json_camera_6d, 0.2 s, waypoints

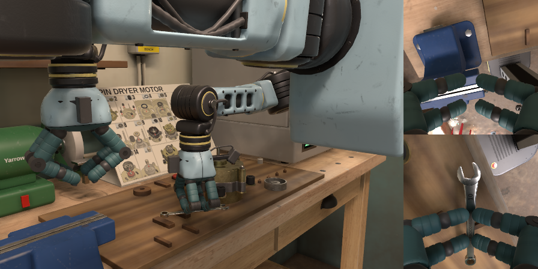R -12 158 707, 0 98 19, 34 17 -93, 2, tips 19 -9 109, 19 9 109, -19 8 109, -19 -9 109. L -164 69 490, 0 98 18, 84 -10 53, 10, tips 19 13 109, 19 -13 109, -19 -13 109, -19 13 109. Base. Camera 318, 0 -98 -18
{"right": {"position": [-0.012, 0.158, 0.707], "rotation": [0.941, -0.067, 0.331, 0.338, 0.173, -0.925], "gripper": 0.002, "thumb": [0.019, -0.009, 0.109], "index": [0.019, 0.009, 0.109], "middle": [-0.019, 0.008, 0.109], "ring": [-0.019, -0.009, 0.109]}, "left": {"position": [-0.164, 0.069, 0.490], "rotation": [-0.539, -0.152, 0.828, 0.842, -0.102, 0.530], "gripper": 0.010, "thumb": [0.019, 0.013, 0.109], "index": [0.019, -0.013, 0.109], "middle": [-0.019, -0.013, 0.109], "ring": [-0.019, 0.013, 0.109]}, "base": [0.000, 0.000, 0.000]}

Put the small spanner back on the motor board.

{"right": {"position": [-0.035, 0.160, 0.679], "rotation": [0.801, -0.114, 0.587, 0.598, 0.146, -0.788], "gripper": 0.000, "thumb": [0.019, -0.003, 0.105], "index": [0.019, 0.000, 0.103], "middle": [-0.019, 0.000, 0.103], "ring": [-0.019, -0.001, 0.103]}, "left": {"position": [-0.164, 0.069, 0.490], "rotation": [-0.539, -0.152, 0.828, 0.842, -0.102, 0.530], "gripper": 0.009, "thumb": [0.019, 0.013, 0.109], "index": [0.019, -0.013, 0.110], "middle": [-0.019, -0.012, 0.108], "ring": [-0.019, 0.013, 0.109]}, "base": [0.000, 0.000, 0.000]}
